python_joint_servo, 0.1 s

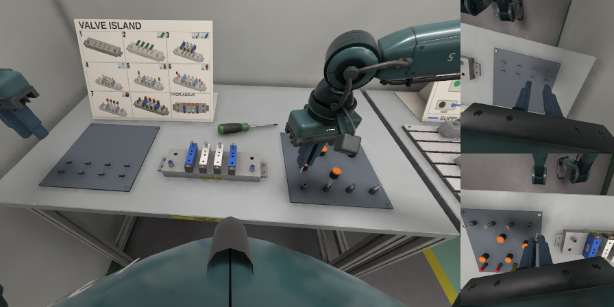R joints 122 42 -120 120 -73 73 -122, 379 -162 106, 0 0 -100, -19 98 0, 8. L joints 104 76 -91 102 -84 101 -158, 414 410 156, 0 0 -100, 7 100 0, 24. Torso joints 358. Base. Head 0 48. Camera 108 0 428, 67 0 -74, 0 -100 0
right.servo_j([2.126, 0.742, -2.086, 2.102, -1.277, 1.274, -2.124])
right.gripper.move(0.008)
left.servo_j([1.818, 1.322, -1.589, 1.775, -1.463, 1.771, -2.750])
left.gripper.move(0.024)
torso.move(0.358)
base.move(0.000, 0.000, 0.000)
head.move(0.000, 0.838)

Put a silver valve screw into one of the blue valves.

right.servo_j([2.112, 0.592, -2.020, 2.000, -1.201, 1.287, -2.162])
right.gripper.move(0.000)
left.servo_j([1.820, 1.321, -1.588, 1.774, -1.462, 1.774, -2.749])
torso.move(0.357)
